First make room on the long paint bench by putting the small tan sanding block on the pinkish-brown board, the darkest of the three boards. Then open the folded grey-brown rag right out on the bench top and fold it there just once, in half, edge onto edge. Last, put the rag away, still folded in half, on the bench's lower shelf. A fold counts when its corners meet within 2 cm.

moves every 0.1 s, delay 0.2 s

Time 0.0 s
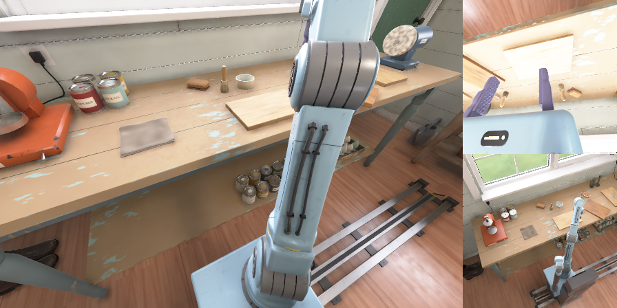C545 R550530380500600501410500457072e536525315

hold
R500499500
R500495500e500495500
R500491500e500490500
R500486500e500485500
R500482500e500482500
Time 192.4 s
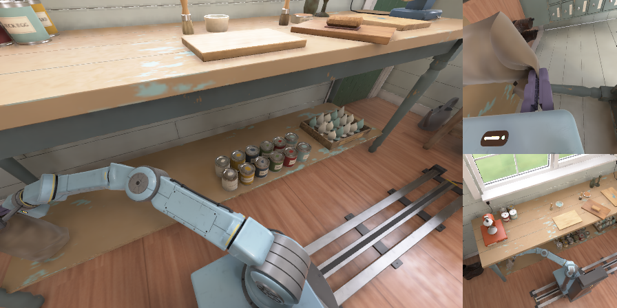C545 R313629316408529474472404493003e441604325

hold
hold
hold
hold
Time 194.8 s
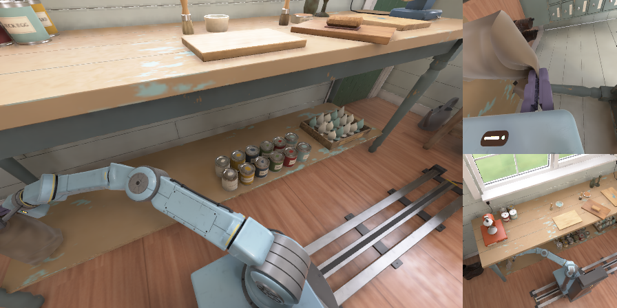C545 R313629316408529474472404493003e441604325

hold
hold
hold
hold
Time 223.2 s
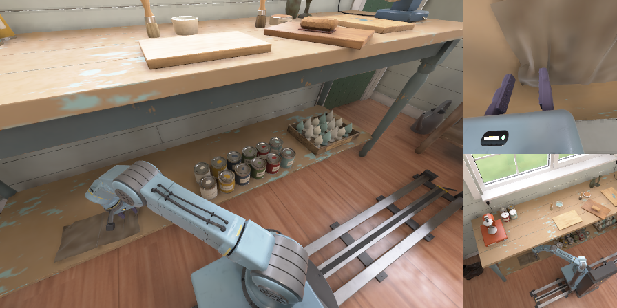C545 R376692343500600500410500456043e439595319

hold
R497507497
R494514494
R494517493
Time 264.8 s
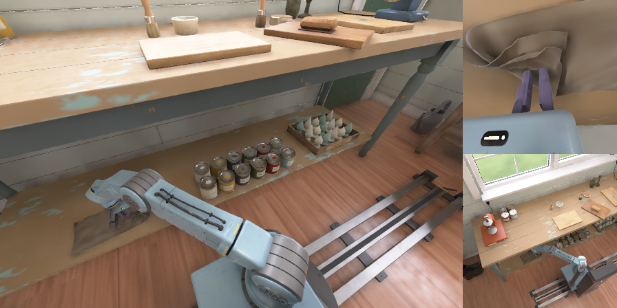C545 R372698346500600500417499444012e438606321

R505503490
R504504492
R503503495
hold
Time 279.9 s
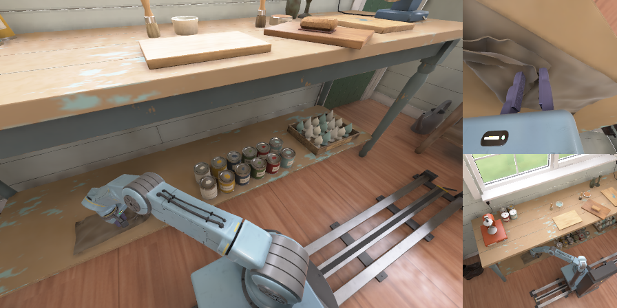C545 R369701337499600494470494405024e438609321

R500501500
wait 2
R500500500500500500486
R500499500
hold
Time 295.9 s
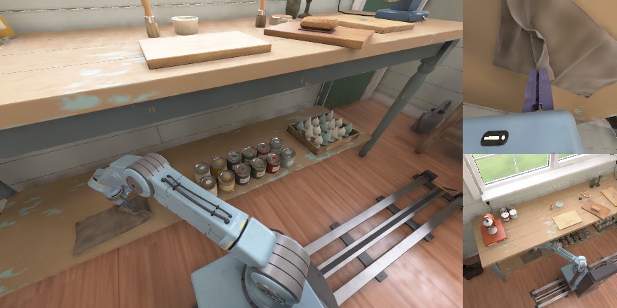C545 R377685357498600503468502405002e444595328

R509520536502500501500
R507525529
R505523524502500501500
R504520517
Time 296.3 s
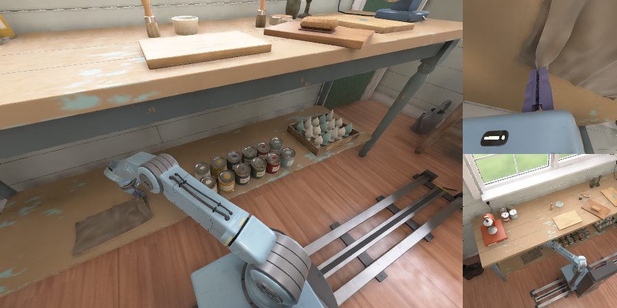C545 R381693373497600505468504405002e447606335

R503515512
R501508506501500500500
hold
hold
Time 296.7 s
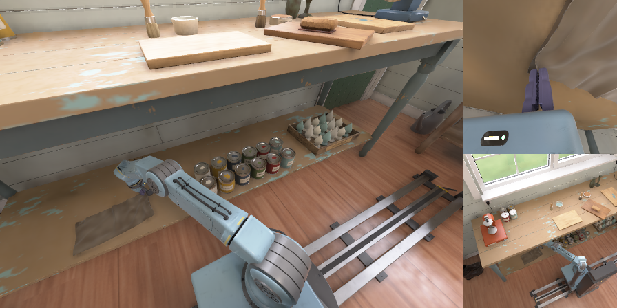C545 R383699378497600506468505405002e448612337

hold
R500503502500500500510
R499505505500500500514
R500504505500500498500
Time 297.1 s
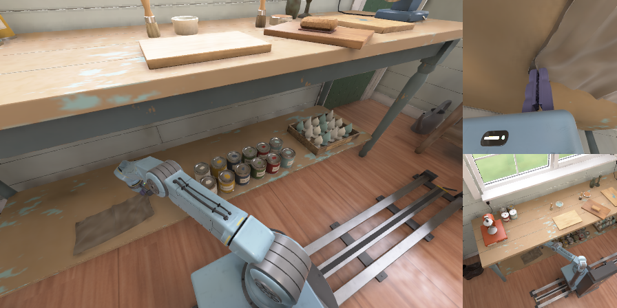C545 R382700379496600507468506405006e447614337

R500501503500500497500
R499501503
R500502504500500499500
R500501506
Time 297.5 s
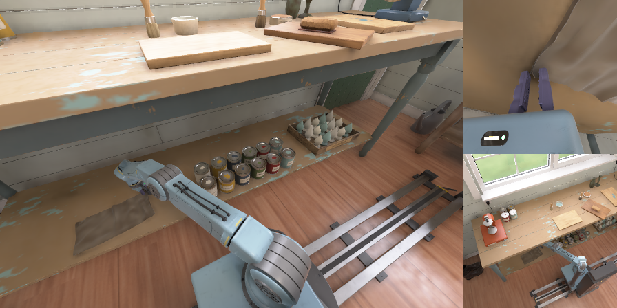C545 R382701380499600507469506405016e447618337

R500501506500500499503
hold
R499500501
hold
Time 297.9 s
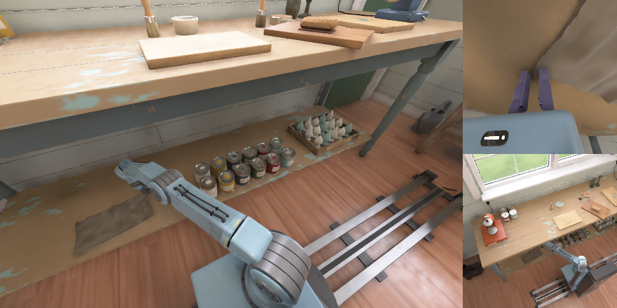C545 R382701382500600507469507405019e447624336

hold
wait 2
R500501500
R500502500
R500502500
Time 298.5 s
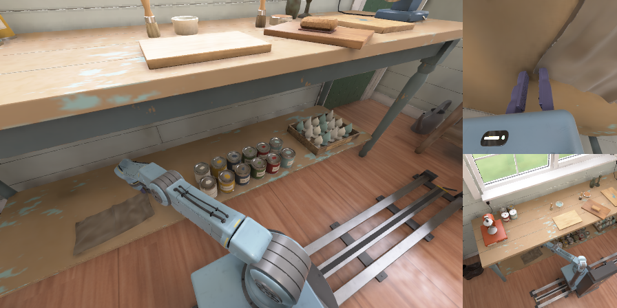C545 R382701382500600507469507405019e447625336

R500503500
hold
R501503500
hold
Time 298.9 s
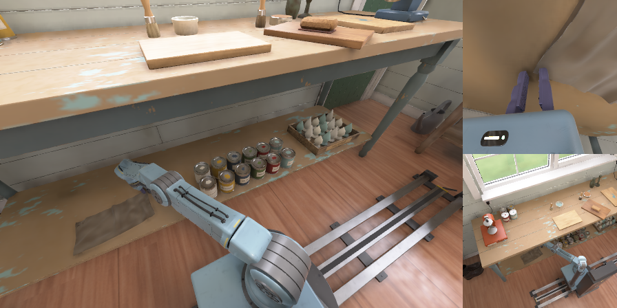C545 R382701383500600507469507405019e447626336

hold
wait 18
R500493499
R500486496500501500516
R498482488498501501500
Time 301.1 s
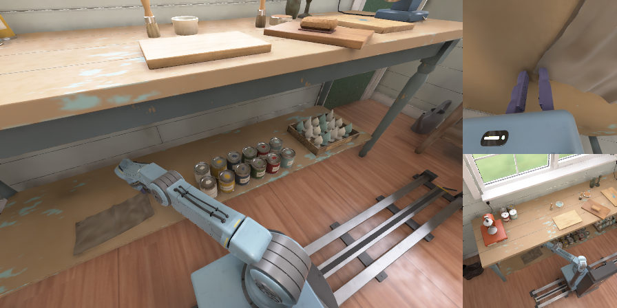C545 R382701383500600507469507405019e447625336

R497485479495500500524
R496487479495500500500
R497492484496500500500
R499496491
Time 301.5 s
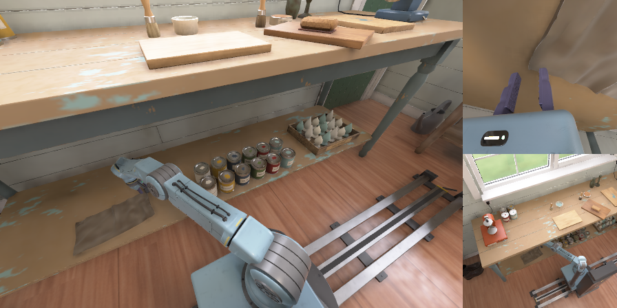C545 R381695378500600504468503405039e446615336

hold
hold
R500500500
hold
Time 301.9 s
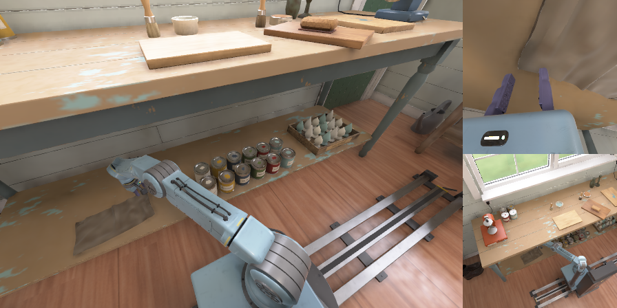C545 R381693373500600500468500405043e446611335

B500506500
B500517500
B500529500
B500540500
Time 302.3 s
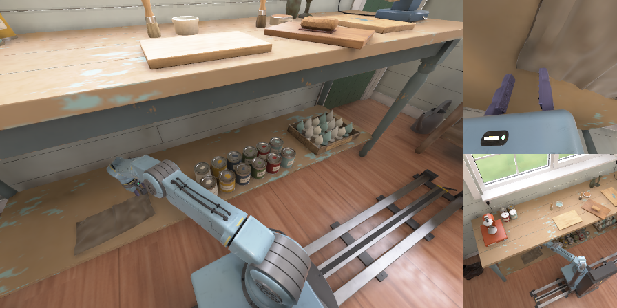C545 R381693373500600500468500405043e446611335

B500548500
B500556500
B500560499
B500563499
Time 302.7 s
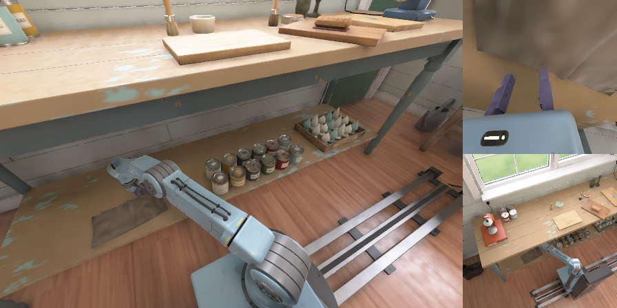C545 R381693373500600500468500405043e449611337

B500563500
B500561500
B500556500
B500549500
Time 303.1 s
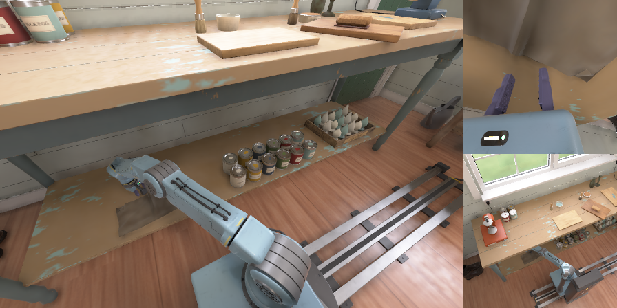C545 R381693373500600500468500405043e449611337

B500540500
B500530499
B500519500
hold
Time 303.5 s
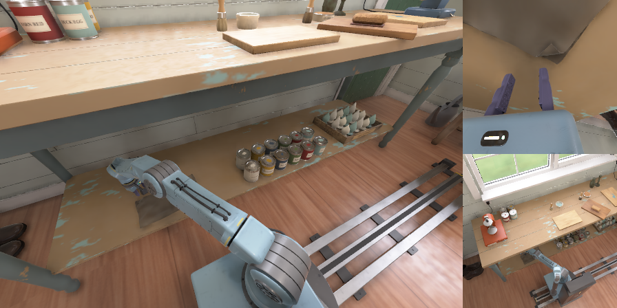C545 R381693373500600500468500405043e446611335

hold
hold
R508502496500501500485 B500501500
R515503491500502500470
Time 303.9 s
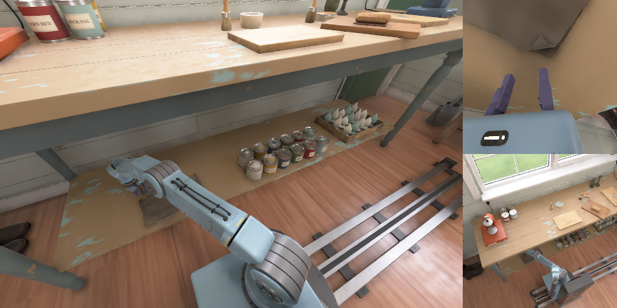C545 R381693373500600500468500405043e446611335

R519502490500503500500
R519503490500503500467
R518504490500503500500
R516506491500503500500
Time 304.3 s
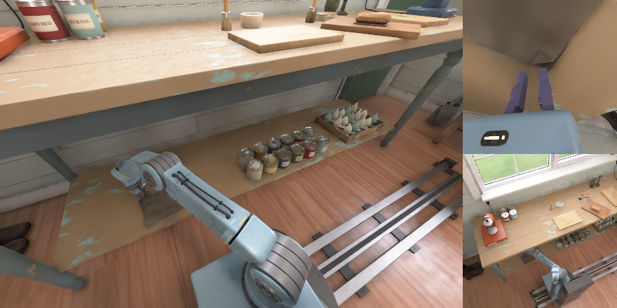C545 R387694370500600500465500406013e448603336

R511510495
R504513498
R500513499
R498510501
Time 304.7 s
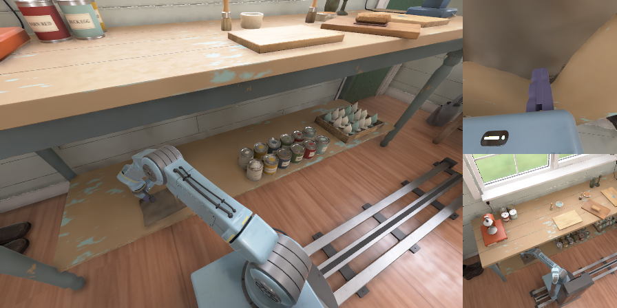C545 R393698367500600500462500408000e450597337

R495506502
R493501503
R493497503
R493496503
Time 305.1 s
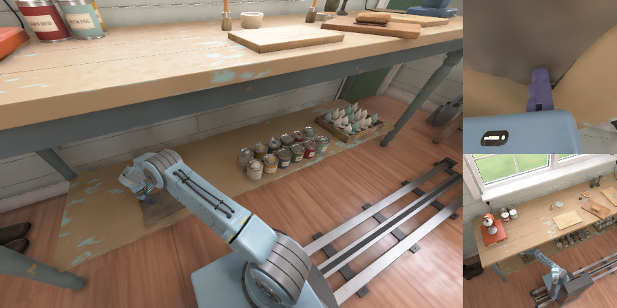C545 R391701367500600500462500407000e449601337

R492495502
R492496503
R491498504
R491501504
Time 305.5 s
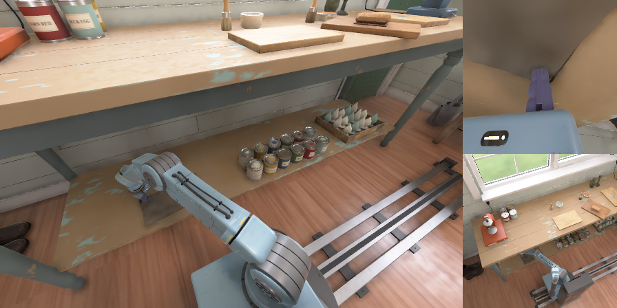C545 R387699369500600500462500407000e448604336

R491503503
R492503503
R495503502
hold
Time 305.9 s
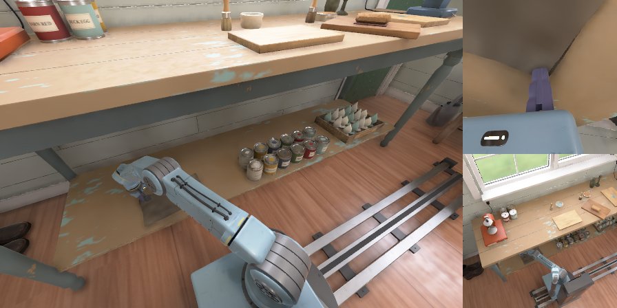C545 R384700370500600500462500407000e447608336

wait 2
R500501500
R500502499
R500502499
hold
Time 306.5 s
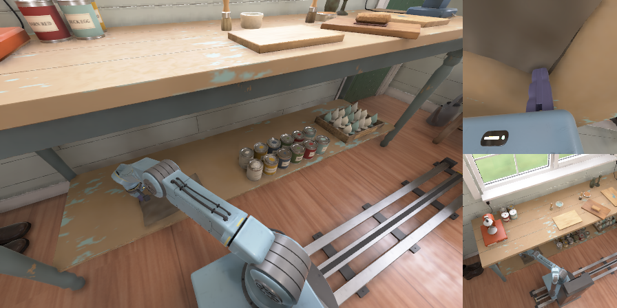C545 R383700370500600500462500407000e446611336

hold
hold
R500502500
R500504500
R500505500
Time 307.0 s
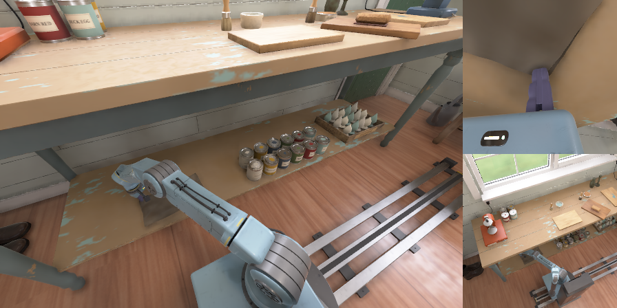C545 R383701370500600500462500407000e446611335

R500504500
R500505500
hold
R501504500
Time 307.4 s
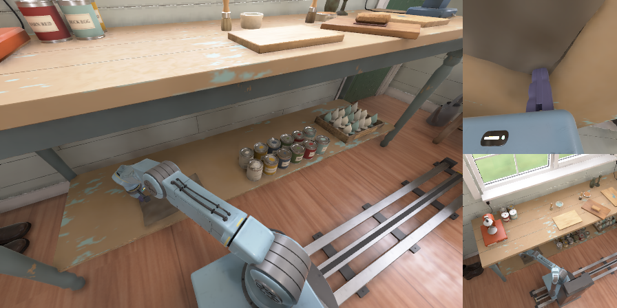C545 R383702370500600500462500408000e446612336

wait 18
R500502497
R499500494499500499500
R497501491
R497502491
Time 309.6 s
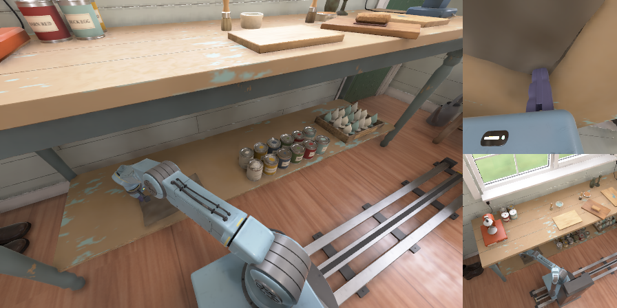C545 R383701370500600500462500407000e446612335

R498502494
hold
hold
hold
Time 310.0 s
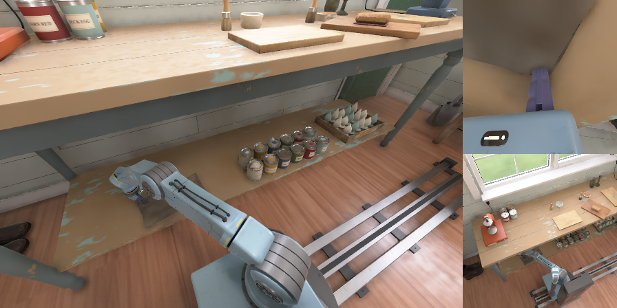C545 R382701367500600500462500407000e445611334

R500503500
hold
R501504499
hold
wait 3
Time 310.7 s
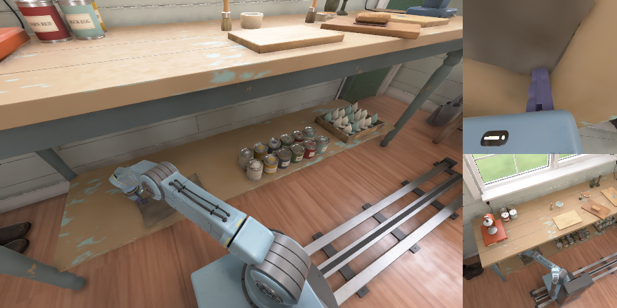C545 R382702367500600500462500407000e445611334

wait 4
R500505500
hold
R501504499
hold
hold
hold
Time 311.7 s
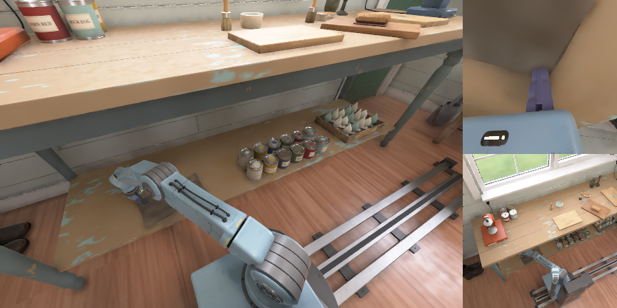C545 R382702367500600500462500407000e445612334

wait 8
R501500502
R503499505501499500500
R505499510
R505500513500500500500
R505502512
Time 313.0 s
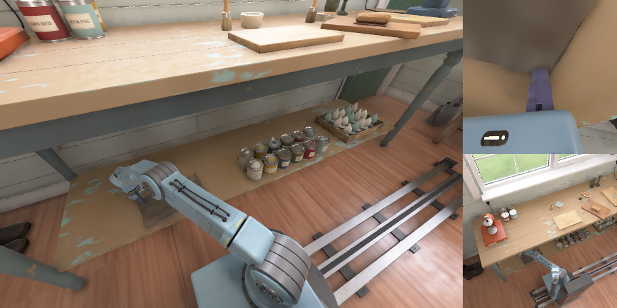C545 R382701368500600500463500407000e445611334

R504502509
R502502505
hold
hold
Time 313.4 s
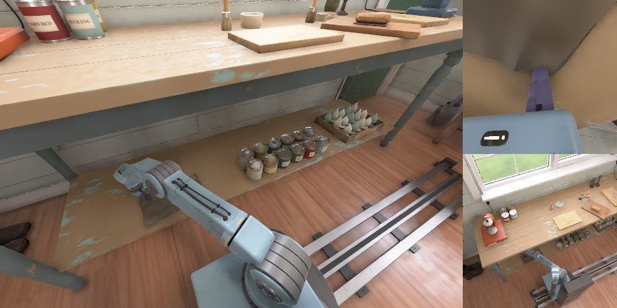C545 R384701372500600500463500407000e447613337

hold
hold
R500503500
R500504500
hold
R501504500
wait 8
R500505500
hold
R501504500
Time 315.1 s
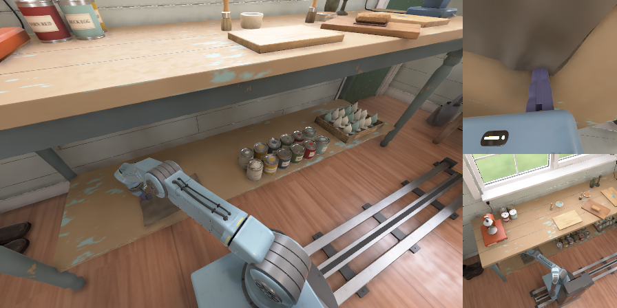C545 R384702373500600500463500407000e447613337

hold
hold
R501505500
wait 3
R501504500
hold
hold
R500494499
R498488498500501499516
R493486496500503500500
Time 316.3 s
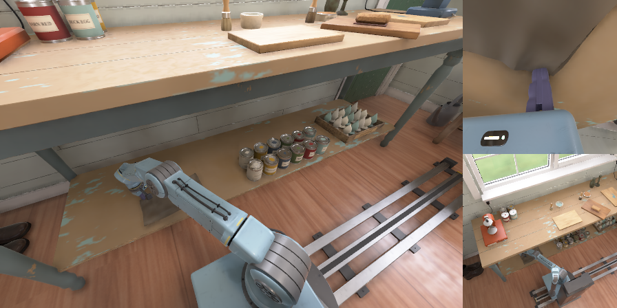C545 R384701373500600500463500407000e447612337

R490490493500505500532
R487491492500506500500
R486492491500506499527
R487492492500505500500
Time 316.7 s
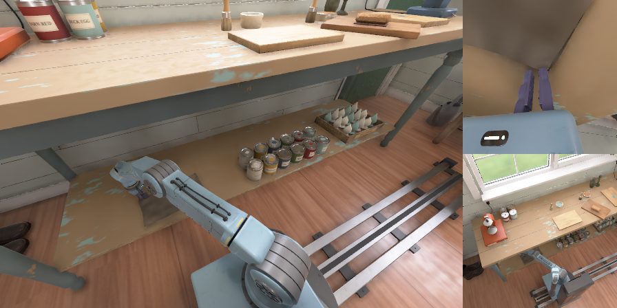C545 R382697371500600500459500409016e446611335

R490493493500504500500
R494496496500503500500
R498500498
R500501500
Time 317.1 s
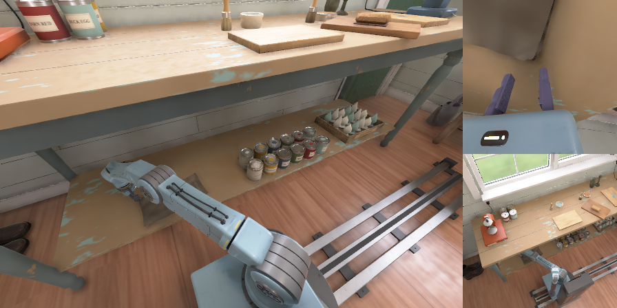C545 R377693368501600500452500412043e443613331

hold
R501500500500500500483
R508502502500498500500
R515504504500496500469
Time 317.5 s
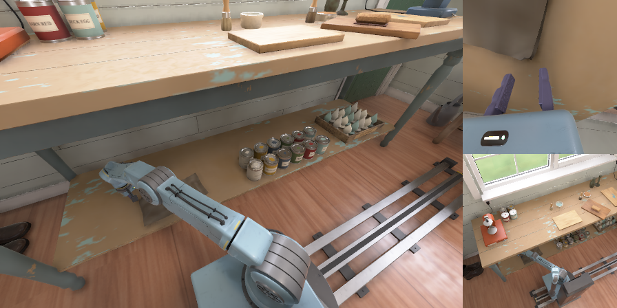C545 R376693367501600500451500413043e443614331

R519505505500496500500
R518505503500496500482
R516506503500496500500
R513509503500497500500
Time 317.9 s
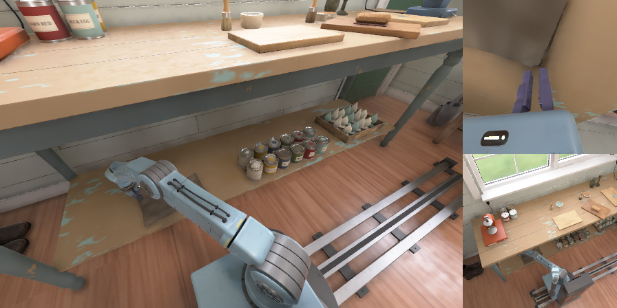C545 R382695369501600500455500411010e445608334

R508512502
R503513501
R499511500
R495506502
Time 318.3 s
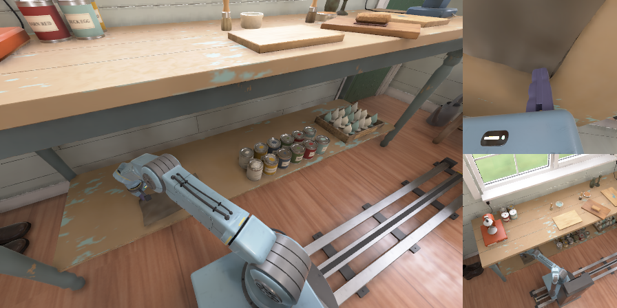C545 R387698370501600500458500409000e448605336

R493501502
R493500502
R492499502
R492500502
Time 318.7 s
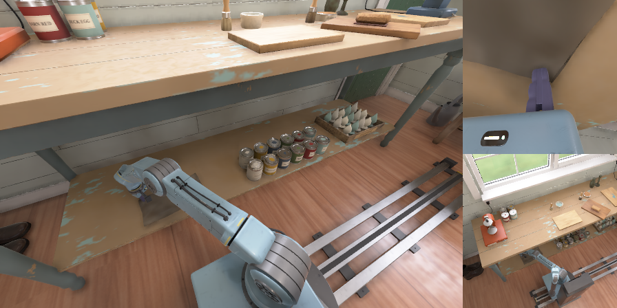C545 R385701370501600500458500409000e447610336

R492501502
R493502502
R496502501
hold
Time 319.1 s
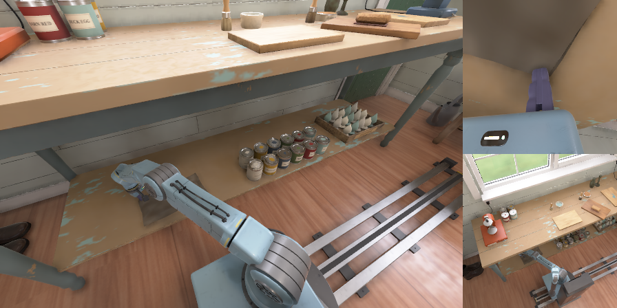C545 R382701371501600500458500409000e445615335

hold
hold
R500501501
R500502501
R500503500
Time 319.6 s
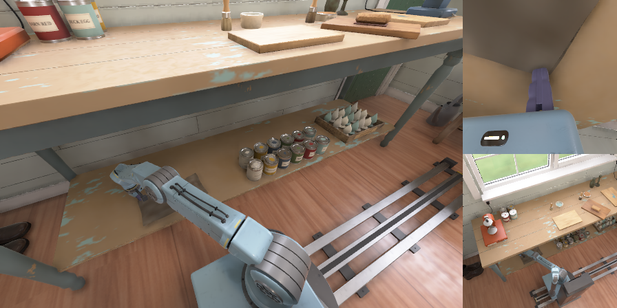C545 R381701372501600500458500409000e445618334

R500504500
hold
R501504500
hold
hold
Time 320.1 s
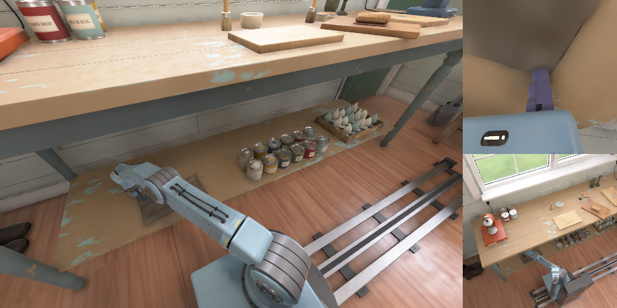C545 R381702372501600500458500409000e445618334

hold
hold
R501505500
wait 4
R501504500
hold
hold
R500505500
hold
hold
hold
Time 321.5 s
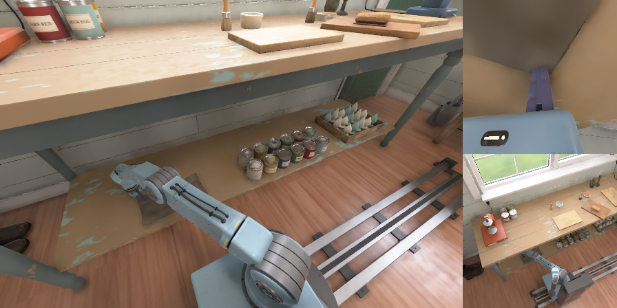C545 R381702372501600500458500409000e445618334

R501504500
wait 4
R501505500
hold
hold
hold
R500494499
R500488498500500500512
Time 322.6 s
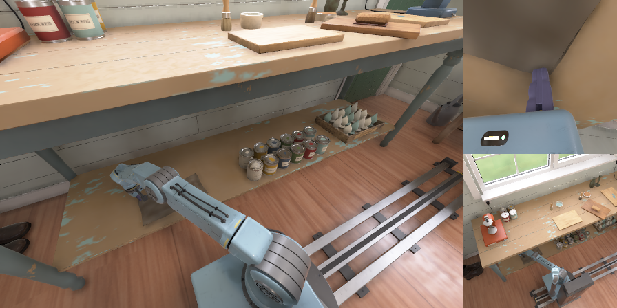C545 R381702372500600500458500409000e445618334

R497486496500503500500
R496490493500508500528
R494491489501511500500
R493491487501513500523
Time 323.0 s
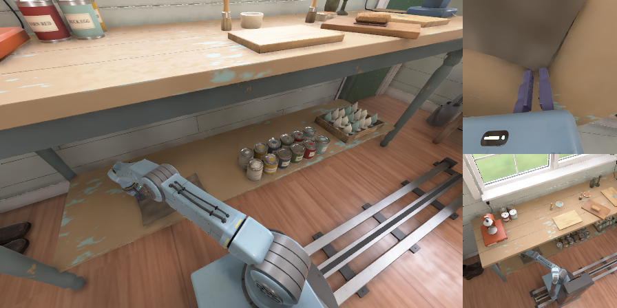C545 R380697370500600500453500412021e445613333

R492491486500513500500
R494493488500512500515
R495494491500510500500
R496495493500507500500
